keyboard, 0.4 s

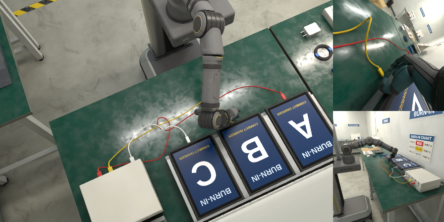R 162 1272 400, 11 98 -14, 76 1 65, 12, tips 14 22 91, 14 57 91, 5 36 62. Base. Camera 2081, -6 94 33, 100 7 0

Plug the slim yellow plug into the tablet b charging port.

> thumb 0 -1 0
